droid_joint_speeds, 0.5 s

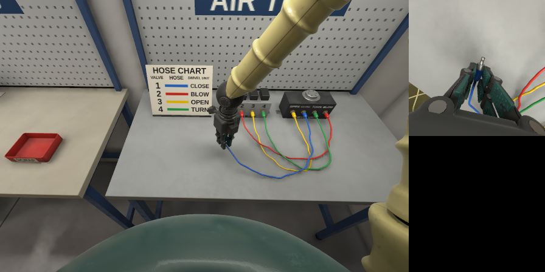R joints 136 7 24 123 -52 -27 31, 588 -68 932, 0 0 -100, 52 -85 0, 15. Torso joints 681. Base. Camera 127 1 1524, 63 1 -77, 2 -100 0

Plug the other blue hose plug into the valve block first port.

[-0.07, 0.00, -0.11, -0.25, 0.28, -0.06, 0.27, 0.94, 0.000, 0.000, 0.000, 0.000]
